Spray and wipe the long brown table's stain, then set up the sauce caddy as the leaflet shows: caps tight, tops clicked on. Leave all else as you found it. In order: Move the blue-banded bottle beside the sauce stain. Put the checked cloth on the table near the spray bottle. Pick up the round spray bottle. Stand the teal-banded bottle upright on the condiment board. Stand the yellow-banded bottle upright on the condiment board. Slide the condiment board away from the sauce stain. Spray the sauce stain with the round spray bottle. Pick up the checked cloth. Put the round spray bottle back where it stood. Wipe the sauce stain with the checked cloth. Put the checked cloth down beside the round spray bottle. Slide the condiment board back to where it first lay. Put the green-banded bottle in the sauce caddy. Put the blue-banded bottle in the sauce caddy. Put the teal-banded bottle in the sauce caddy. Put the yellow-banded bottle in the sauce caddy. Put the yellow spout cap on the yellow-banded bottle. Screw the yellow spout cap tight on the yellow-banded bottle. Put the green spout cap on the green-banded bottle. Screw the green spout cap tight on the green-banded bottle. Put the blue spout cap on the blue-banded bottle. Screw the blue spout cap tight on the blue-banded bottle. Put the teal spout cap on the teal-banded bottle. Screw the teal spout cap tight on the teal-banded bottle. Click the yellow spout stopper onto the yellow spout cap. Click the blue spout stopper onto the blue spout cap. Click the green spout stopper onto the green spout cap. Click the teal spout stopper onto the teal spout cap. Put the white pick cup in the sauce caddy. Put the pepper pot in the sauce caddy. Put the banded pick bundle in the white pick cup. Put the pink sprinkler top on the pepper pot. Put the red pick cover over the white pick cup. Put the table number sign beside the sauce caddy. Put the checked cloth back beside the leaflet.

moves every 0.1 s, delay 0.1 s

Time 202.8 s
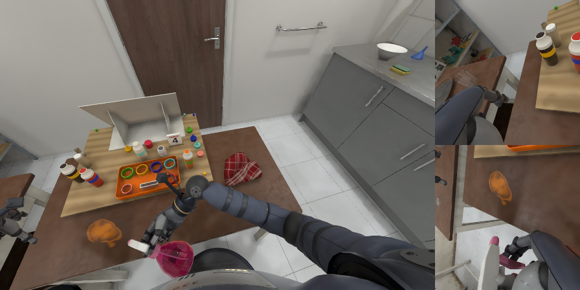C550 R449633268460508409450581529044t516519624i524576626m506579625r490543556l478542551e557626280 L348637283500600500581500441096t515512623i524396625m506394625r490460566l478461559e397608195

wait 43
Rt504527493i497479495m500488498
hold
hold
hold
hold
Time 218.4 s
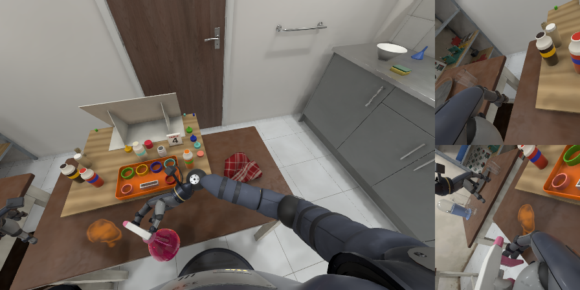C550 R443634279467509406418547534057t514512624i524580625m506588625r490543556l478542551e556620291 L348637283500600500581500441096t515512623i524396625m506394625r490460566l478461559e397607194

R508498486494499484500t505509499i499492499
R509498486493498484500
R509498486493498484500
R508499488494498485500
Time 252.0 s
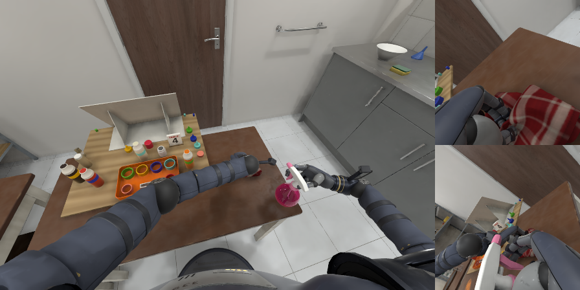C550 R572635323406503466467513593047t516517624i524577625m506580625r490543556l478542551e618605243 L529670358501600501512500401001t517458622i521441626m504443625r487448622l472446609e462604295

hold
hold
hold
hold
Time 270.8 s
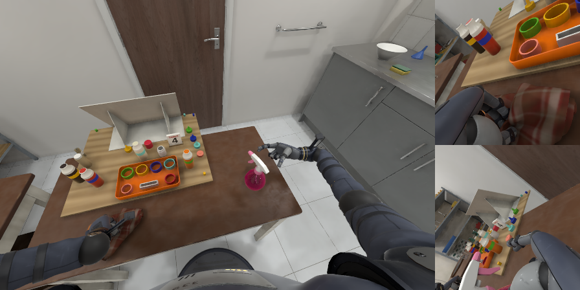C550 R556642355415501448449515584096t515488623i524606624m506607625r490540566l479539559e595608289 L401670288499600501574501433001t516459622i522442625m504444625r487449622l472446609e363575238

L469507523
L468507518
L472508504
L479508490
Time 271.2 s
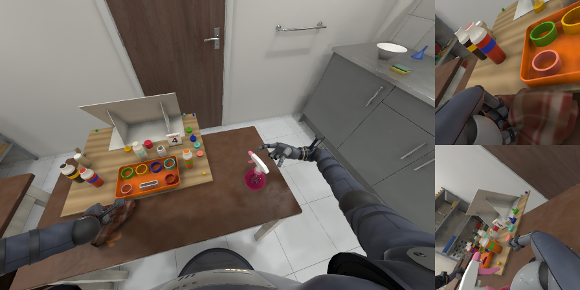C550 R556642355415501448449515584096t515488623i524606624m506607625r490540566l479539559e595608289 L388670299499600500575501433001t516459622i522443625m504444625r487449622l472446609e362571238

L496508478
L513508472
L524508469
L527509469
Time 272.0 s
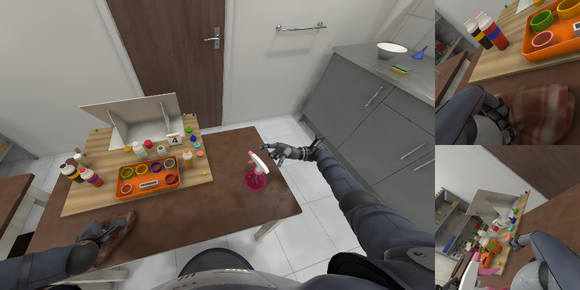C550 R556642355415501448449516584096t515488623i524606624m506607625r490540566l479539559e595608289 L395670283498600502575502434001t516458622i522441626m504443625r487449622l472446609e362571234

L482509489
L473509506
L468509518
L469508524
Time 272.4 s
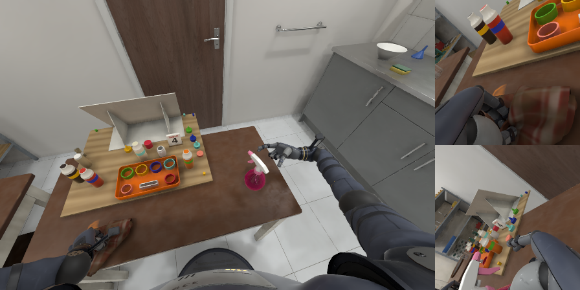C550 R556642355415501448449515584096t515488623i524606624m506607625r490540566l479539559e594608289 L391671278499600501575501433001t516459622i522443625m504444625r487449622l472446609e361567232

L470508527
L471508527
L470508523
L470508517
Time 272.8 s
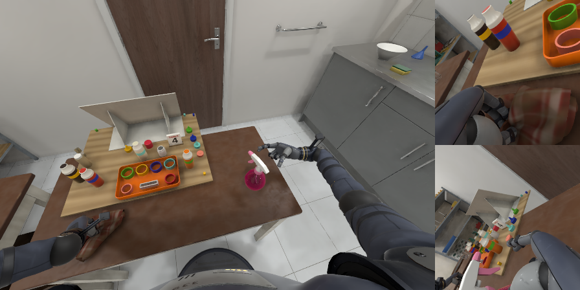C550 R556642355415501448449515584096t515488623i524606624m506607625r490540566l479539559e595608289 L380671289499600500575501433001t516459622i522443625m504444625r487449622l472446609e361564233

L477508499
L488508481
L504508471
L518509468
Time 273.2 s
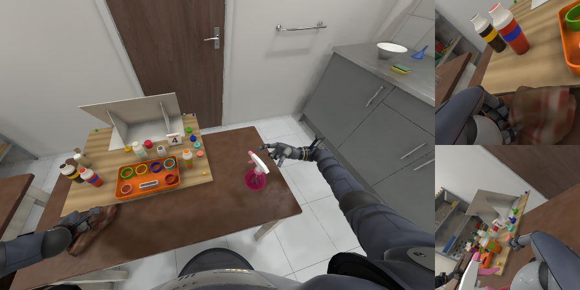C550 R556642355415501448449516584096t515488623i524606624m506607625r490540566l479539559e595608289 L372670290499600501575501433001t516459622i522442625m504444625r487449622l472446609e360561231

L525509469
L525509471
L517509480
L508509490
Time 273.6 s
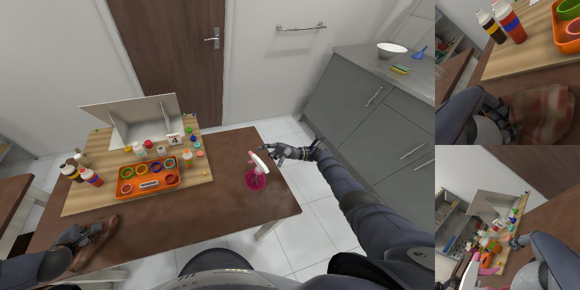C550 R556642355415501448449516584096t515488623i524606624m506607625r490540566l479539559e595608289 L380670279498600501575502434001t516458622i522441626m504443625r487449622l472446609e360561230

hold
L503509496
L501509497
L491509502
L480508507
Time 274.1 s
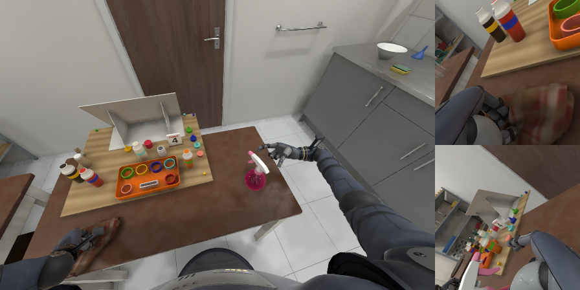C550 R556642355415501448449516584096t515488623i524606624m506607625r490540566l479539559e595608289 L381670277498600501575502434001t516458622i522441626m504443625r487449622l472446609e361561230

L469508507
L463508502
L461507495
L462507491
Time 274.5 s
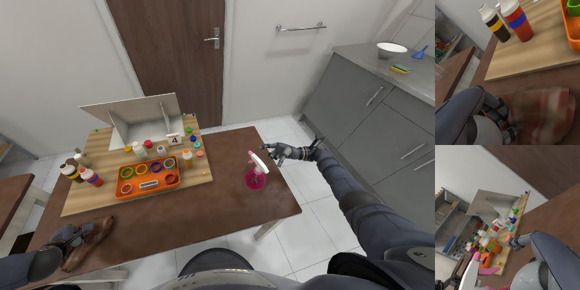C550 R556642355415501448449515584096t515488623i524606624m506607625r490540566l479539559e595608289 L371671280499600501575501433001t516459622i522442625m504444625r487449622l472446609e360557229

L463507490
L462507489
L462507489
L465507490
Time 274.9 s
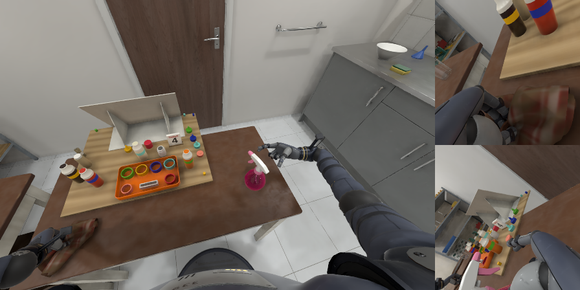C550 R556642355415501448449515584096t515488623i524606624m506607625r490540566l479539559e595608289 L356670277499600501575501433001t516459622i522442625m504444625r487449622l472446609e360552227

L477507493
hold
hold
hold
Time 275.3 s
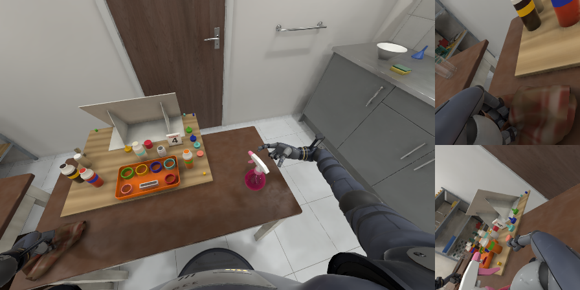C550 R556642355415501448449516584096t515488623i524606624m506607625r490540566l479539559e595608289 L347670275499600501575501434001t516459622i522442625m504444625r487449622l472446609e360550227

hold
L505494501499501500500
L515488502
L531491507500503500500
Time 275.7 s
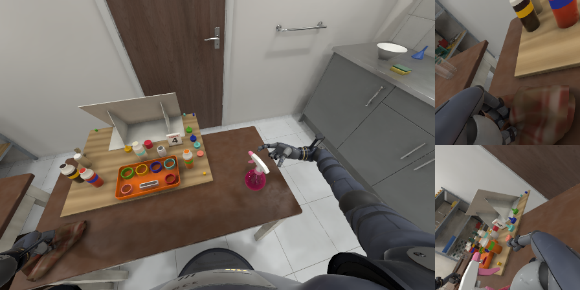C550 R556641355415501448449516584096t515488623i524606624m506607625r490540566l479539559e596608289 L349668275499600500574501433001t516459622i522442626m504444625r487449622l472446609e361549226

L546496511500505499500
L553499513500505499500
L554500513500505500500
L553501513500506500500
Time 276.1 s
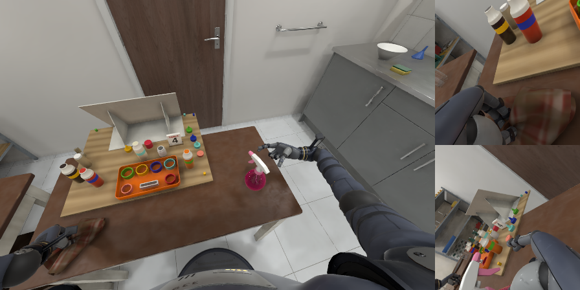C550 R556641355415501448449516584096t515488623i524606624m506607625r490540566l479539559e595608289 L368667279500600500570500428001t516459622i522442626m504444625r487449622l472446609e360550227

L553500514500506500500
L553500514500505499500
L553500513500505499500
L553500513500505500500
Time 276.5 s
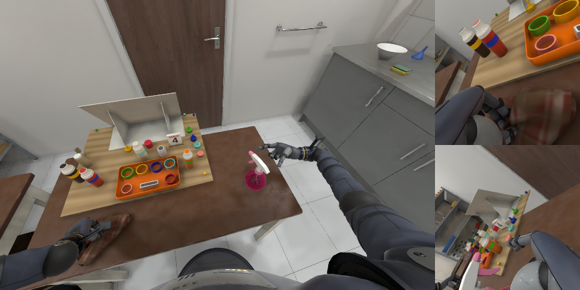C550 R556641355415501448449516584096t515488623i524606624m506607625r490540566l479539559e596608289 L391667285500600500564500423001t516459622i522442626m504444625r487449622l472446609e361561230

L553500513500505500500
L553500513500506500500
L553500513500506499500e514540520
L553500513500507499500e518540523
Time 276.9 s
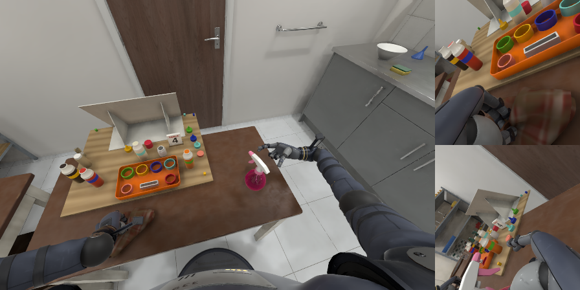C550 R556641355415501448449516584096t515488623i524606624m506607625r490540566l479539559e596608289 L414667290500600500557500418001t516459622i522442626m504444625r487449622l472446609e365578236

L553500512500508500500e521540523
L553500511500509500500
L553500511500510500500
L553500511500511499500
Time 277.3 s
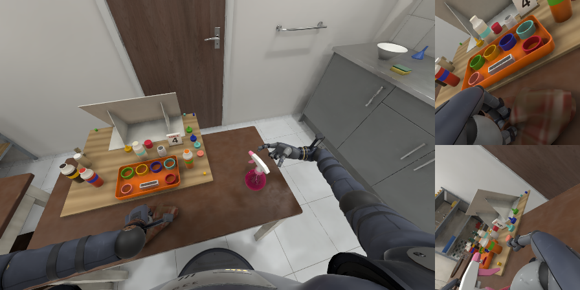C550 R556641355415501448449516584096t515488623i524606624m506607625r490540566l479539559e596608288 L437666296500600500547500412001t517458622i522442626m504444625r487449622l472446609e373594245

L554500510500512499500e531529525
L554500509500513500500e533526526
L554500509500514500500e534523525
L554500509500514499500e535520524
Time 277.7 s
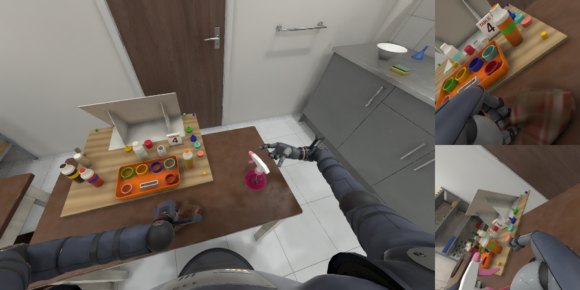C550 R556641355415501448449516584096t515488623i524606624m506607625r490540566l479539559e596608289 L457666299500600500532499405001t517458622i522442626m504444625r487449622l472446609e387608256

L554499509500514499500e536517524
L553499509500515500500e537515524
L553500508500515500500e538512523
L554500508500513499500e540510522
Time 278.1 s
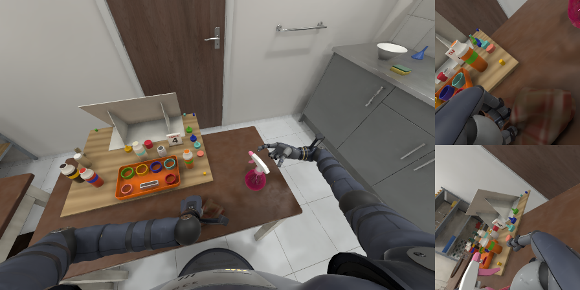C550 R556641355415501448449516584096t515488623i524606624m506607625r490540566l479539559e596608289 L483666304500600499509499400001t517458622i522442626m504444625r487449622l472446609e402616266

L554500507500511499500e542508520
L553500506500509499500e544507517
L554500505501508499500e546506514
L554501503501506500500e549505510
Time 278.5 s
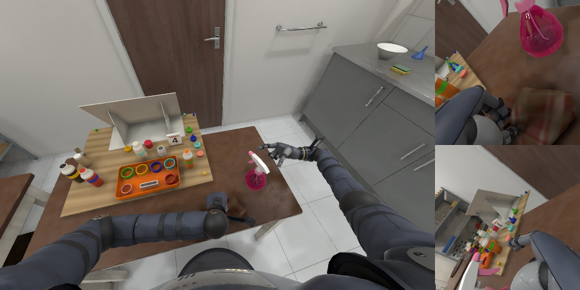C550 R556641355415501448449516584096t515488623i524606624m506607625r490540566l479539559e596608289 L506667307500600499493499400001t517458622i522442626m504444625r487449622l472446609e420619275

L554501501500503500500e551504507
L554501500e553502503
L552502499e551500500
L540506499e539499498
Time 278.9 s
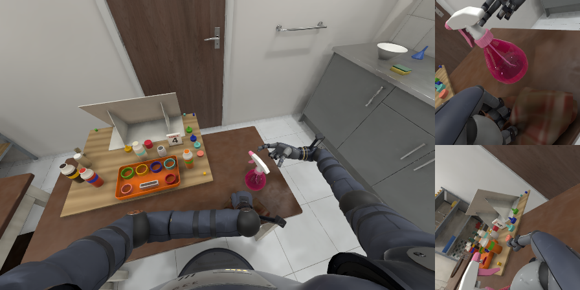C550 R556642355415501448449516584096t515488623i524606624m506607625r490540566l479539559e596608289 L529667307500600499489499401001t517458622i522442626m504444625r487449622l472446609e442621278

L525510500
L511508500t499494497i499505497m500499499r500493501l499494501
Lt498512502i499490500m500488501r500483501l499484501
Lt498526502i499483500m500483500r500473500l500475500
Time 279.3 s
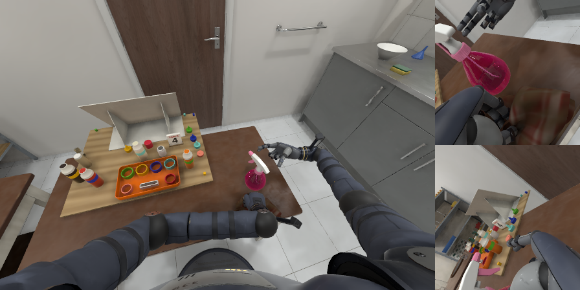C550 R556641355415501448449516584096t515488623i524606624m506607625r490540566l479539559e596608289 L539670308500600499489499401002t517459622i521441625m504443625r487445623l471443610e455621278

Lt499528502i500479500m500479500r501481499
Lt499525501i500482500m500482500r501489499
Lt500517499i500488499m500491500r500496499l501495499
Lt500511499m500499500
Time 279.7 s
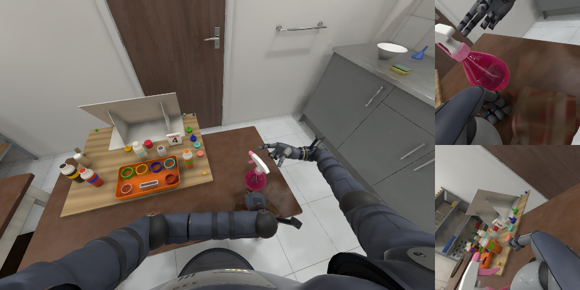C550 R556641355415501448449516584096t515488623i524606624m506607625r490540566l479539559e596608289 L539670307500600499489499401053t515487624i521419625m504419625r488422622l472421610e455621277

hold
Lt500493501i500503501m500501500r500502500l500502500
L499499500t501481500i500509501m500502500
L498488500t502472497i500514500m500504499
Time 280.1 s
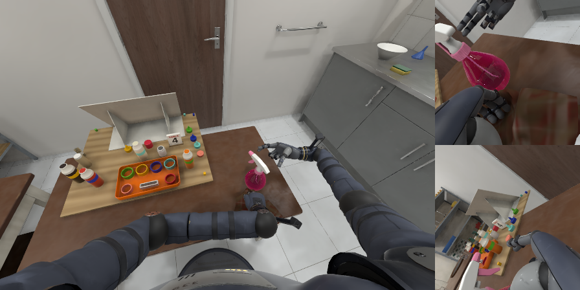C550 R556641355415501448449516584096t515488623i524606624m506607625r490540566l479539559e596608289 L539670307501600499489499401057t515490624i521417625m504420625r487421622l472420609e455621277

L496476500t502476496i500512499m500505499r500502500l500502500
L496469500t499510501i500497500m500499500r500498500l500498500
L496469499m500497501e498494509
L496469499
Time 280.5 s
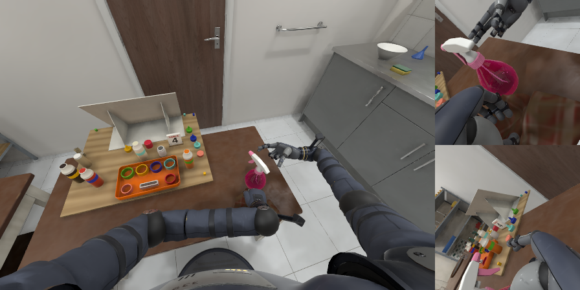C550 R556641355415501448449516584096t515488623i524606624m506607625r490540566l479539559e596608289 L538660307501600500489500401036t516475623i521425625m504422624r487422622l472420609e454620279

L497471500
L498482500
L499494499
hold
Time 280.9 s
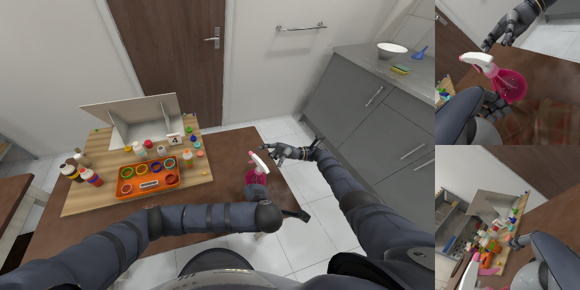C550 R556642355415501448449516584096t515488623i524606624m506607625r490540566l479539559e596608289 L536650307501600499489500401050t515486624i521421625m504421625r487421622l472419609e454618282

L500500500
R500498500501500498500t500503501i500497501m500496500 L497499501
R501491499507499491500t500507503i500498501m500497501 L480493505500501500500
R503484497513498484500t500506501m500497500 L461487509e462497508
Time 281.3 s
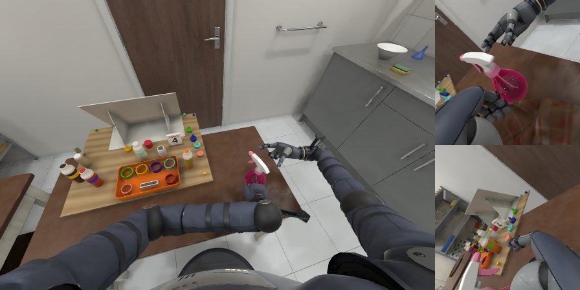C550 R556641355415504448449516585096t515489623i524604625m506604625r490540566l479539559e596608288 L535650307501600499489499401050t515486624i521421625m504421625r487421622l472419609e453618282

R503480495515498480500t500505501i500498500m500498500 L450484512500501500500e453495509
R501479495516498479500t500510502i500494501m500494500r500500498l500501498 L449484512e452493506
R501479495516497479500t500502500i500498500r500500501l500501500 L450484512500501500500
R502480495516497479500t500501499i500497499m500495500r500500501l500500501 L451484512500501500500
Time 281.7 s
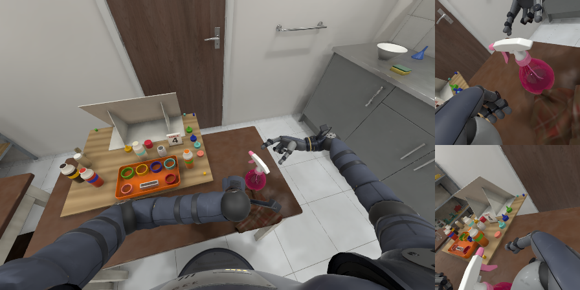C550 R558634353423540450450511586083t515499626i523596627m506600625r490540565l479539558e608604280 L515643312501600500488500401050t515486624i521421625m504421625r487421622l472419609e435616285

R502480495515498479500i500498498m500495500 L451485512500502501500
R501480495516498479500t499501499i500496498m500495500 L451484512e452484497
R501480495516497479500t499504500i500500499m500495500 L451484512500501500500e452481495
R501481495515497480500t500505500i500496500m500495500 L451484512e452479490
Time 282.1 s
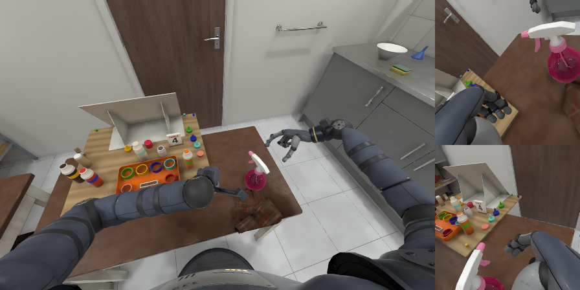C550 R559627351443572461449507586078t515500624i523592626m506593625r490540566l479539560e619595274 L493636317500600500485500401050t515486624i521421625m504421625r487421622l472419609e415611284

R500481495515497480500t500505500i500495500m500495500 L450484512500501500500e453477486
R500481494516497479500t500504500i500492500m500495500 L450484512e454475484
R500482493516497479500t500504500i500496500m500495500 L450484512499501500500
R500482494516497480500t500508500i500496500m500495500 L451484512499501500500
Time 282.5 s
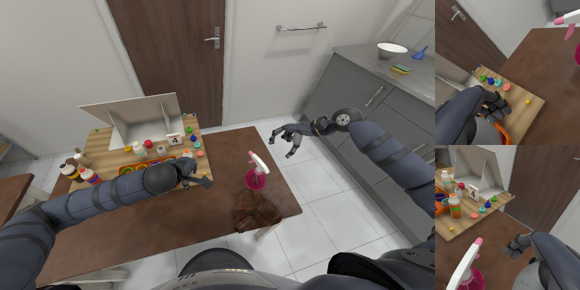C550 R560620350470593478447503585066t515505624i523586626m506587625r490540566l479539560e625585271 L472629322501600500484500401050t515486624i521421625m504421625r487421622l472419609e394601278

R501482494516497480500t500504500i500496500m500495500 L451484512500501500500
R501484494514498481500t500504500i500496500m500495500 L451484512500501500500
R500490496509499488500t500504500i500496500 L451484512500502500500
Rt500508499m500497499r500500499l500500499 L450484512
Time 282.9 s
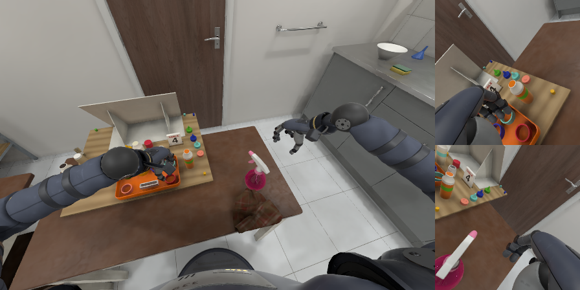C550 R562613348498600499444500583055t515511624i523581626m506581625r490540566l479539560e629578270 L451622327501600499482499402050t515486624i521421625m504421625r487421622l472419609e377589267

R500501500500500499500t500502500m500499500r500500499 L450484512
Rt500506499i500496499m500496499 L451484513500501500500e480466473
R500500500t500498500i501500500m500500501r500500501 L451484512
Ri500501500m500501500r500500501l501500501 L454485511501501500500
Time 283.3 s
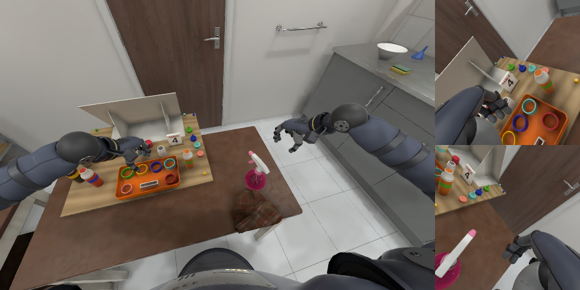C550 R562613348500600500444500583045t515517624i523577625m506578625r490540565l478539559e629578270 L430616333500600499480499402050t515486624i521421625m504421625r487421622l472419609e367575255

L471491507
L490496503
hold
L501500500
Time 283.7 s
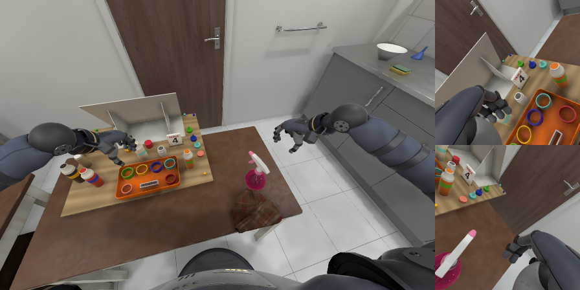C550 R562613348500600500444500583050t515514624i523579625m506579625r490540566l479539560e629578270 L420613335501600500479500402050t515486624i521421625m504421625r487421622l472419609e364568249

hold
Lt500503500i501496501m500499500r500501500
Lt500511501i501487501m501492501r500512496l501506500
Lt500519500i502482500m502482501r501533477l504526493
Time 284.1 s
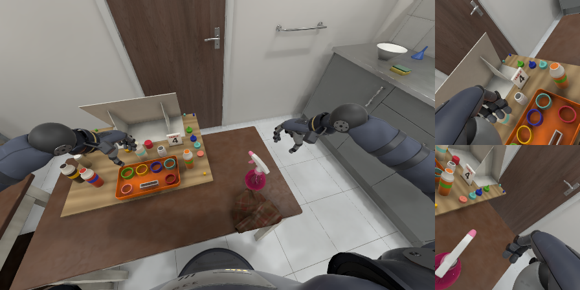C550 R562613348500600500444500583050t515514624i523579625m506579625r490540566l479539560e629578270 L420613335500600500479500402053t515487624i521418626m504420625r487421621l472419609e363568249

Lt501520499i502479498m502477500r502536458l507541472
Lt501515498m502482499r504522455l506533455
Lt500509498r502507473
Ll500501480
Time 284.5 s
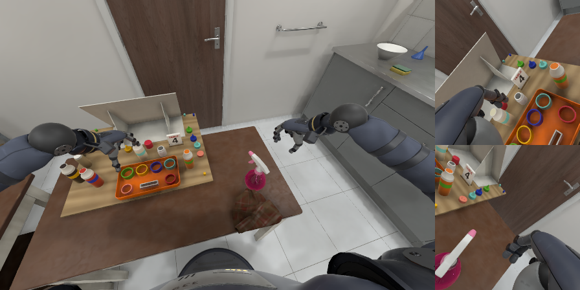C550 R562613348500600500444500583050t515514624i523579625m506579625r490540566l479539560e629578270 L420613335500600500479500402096t515510624i523395624m506395626r490460575l479462572e363568249

Lm500499500r500500498l500499493
Lr500500495l500499496
hold
Lr500500498
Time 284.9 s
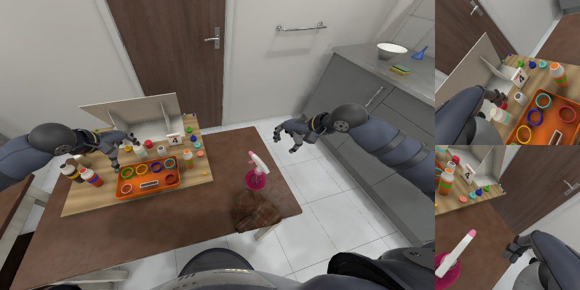C550 R562613348500600500444500583050t515514624i523579625m506579625r490540566l479539560e629578270 L420613335500600500479500402096t515512623i523394624m507394625r490460568l479461560e363568249

Lr500500499
hold
B500500497
B500500490
B500500481
R501500500 B500500472
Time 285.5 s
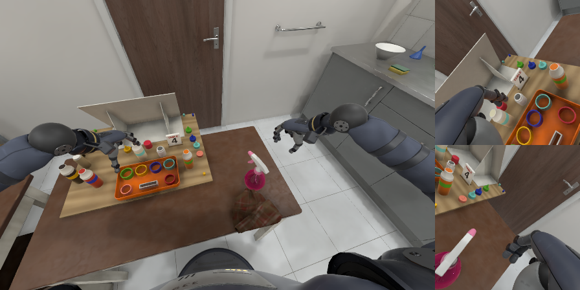C550 R562613348500600500444500583050t515514624i523579625m506579625r490540566l479539560e629578270 L420613335501600500479500402096t515513623i523394624m507394625r490460566l479461559e364568249

R502500500 B500500463
L501500500 B500500455
R501500499 B500500448
L501500501 B500500441
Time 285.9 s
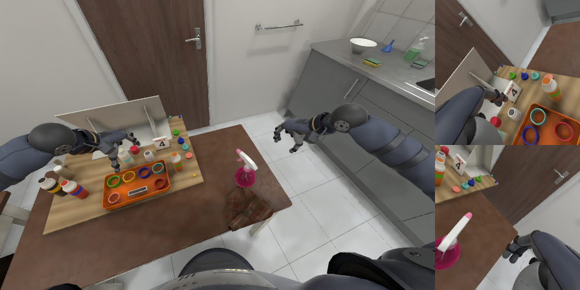C550 R562613348500600500444500583050t515514624i523579625m506579625r490540566l479539560e629578270 L420613335500600500479500402096t515513623i523394624m507394625r490460566l479461559e364568249

B500500435
R501500500 L501499500 B500500430
B500500425
B500500421
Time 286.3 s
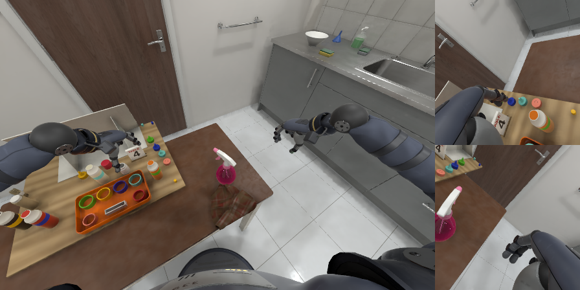C550 R562613348500600500444500583050t515514624i523579625m506579625r490540566l479539560e631578266 L420613335501600500479500402096t515513623i523394624m507394625r490460566l479461559e364568253

R501500499 B500500419
L501500500 B500500418
B500500417
L500500500 B500500417
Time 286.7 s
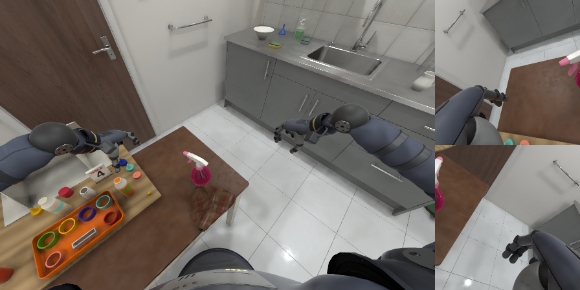C550 R562613348500600500444500583050t515514624i523579625m506579625r490540566l479539560e629577269 L420613335500600500479500402096t515513623i523394624m507394625r490460566l479461559e364568249

B500500418
B500500420
B500500424
B500500429
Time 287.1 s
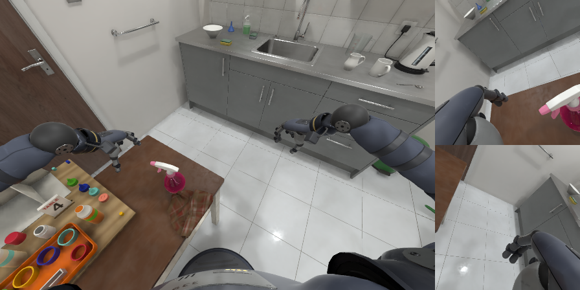C550 R562613348500600500444500583050t515514624i523579625m506579625r490540566l479539560e629577269 L420613335500600500479500402096t515513623i523394624m507394625r490460566l479461559e364568249

B500500434
L499500499 B500500439
R499500500 B500500446
B500500454
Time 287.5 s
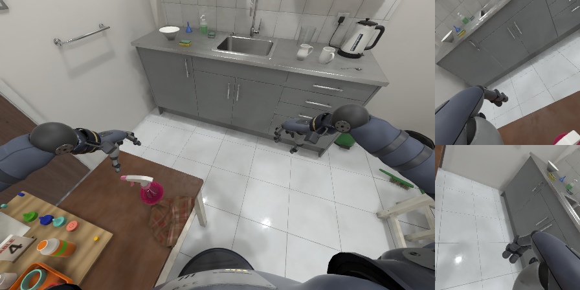C550 R562613348500600500444500583050t515514624i523579625m506579625r490540566l479539560e629577269 L420613335500600500479500402096t515513623i523394624m507394625r490460566l479461559e363568249

B500500462
R499499500 B500500470
L499500499 B500500479
R499500500 B500500488
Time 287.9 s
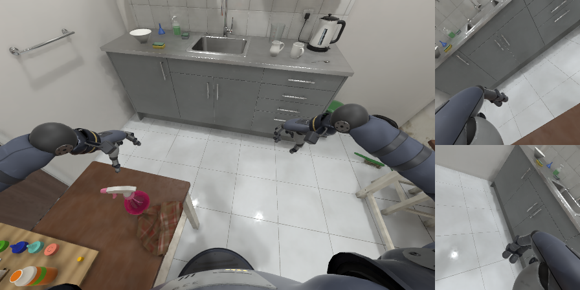C550 R562613348500600500444500583050t515514624i523579625m506579625r490540566l479539560e629578270 L420613335500600500479500402096t515513623i523394624m507394625r490460566l479461559e363568249

R498500501 L498500499 B498500496
B490500500
B477500501
B463500501
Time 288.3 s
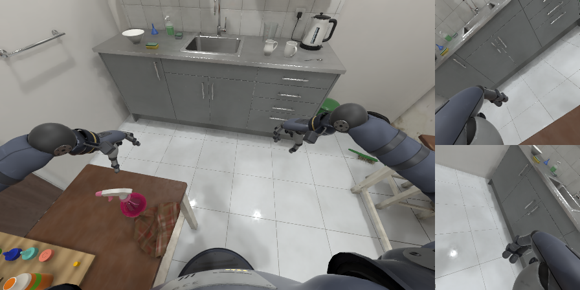C550 R562613348500600500444500583050t515514624i523579625m506579625r490540566l479539560e629578269 L420613335500600500479500402096t515513623i523394624m507394625r490460566l479461559e363568247

R501497494 B452500501
B443500500
B439500500
B437500500
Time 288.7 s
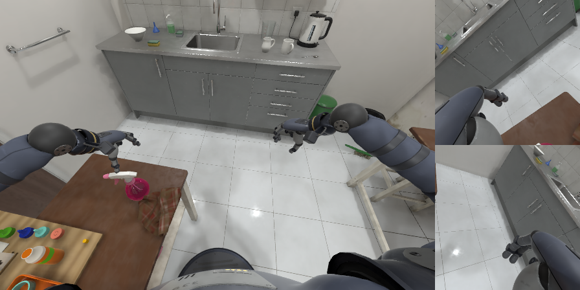C550 R562613348500600500444500583050t515514624i523579625m506579625r490540566l479539560e629578270 L420613335500600500479500402096t515513623i523394624m507394625r490460566l479461559e363568249

B440500500
B445500500
B454500500
B465500500
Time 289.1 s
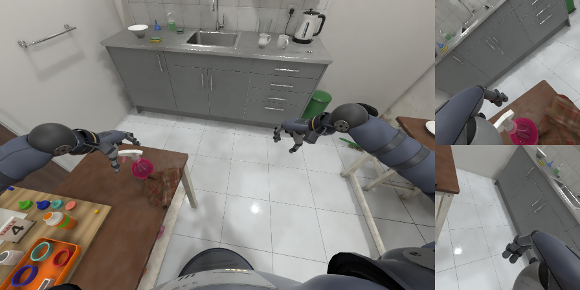C550 R562613348500600501444500583050t515514624i523579625m506579625r490540566l479539560e629578271 L420612335500600500479500402096t515513623i523394624m507394625r490460566l479461559e363568249

B479500500
L500502504
B500500505
B501500512
